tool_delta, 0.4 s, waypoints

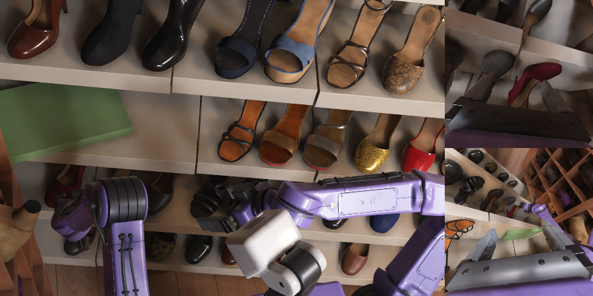R 104 1065 627, -59 73 35, -59 -9 -80, 94. L -229 1401 832, -3 70 71, -100 0 -5, 94. Camera 1479, 8 80 59, 99 -10 0

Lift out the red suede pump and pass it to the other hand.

R500500500 L464547541497485498500
